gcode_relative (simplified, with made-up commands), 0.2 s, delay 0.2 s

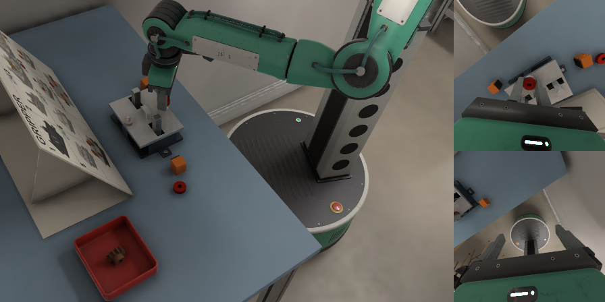R 494 -80 217, 0 0 -100, 0 -100 0, 110. L 548 205 76, 0 0 -100, 37 93 0, 26. Base. Camera 692 951 889, -24 -57 -79, -96 24 12

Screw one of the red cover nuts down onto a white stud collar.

T2 G91 G1 X0.1 Y0.3 Z-0.2 A0.1 B0.1 C-24.1 S0.1
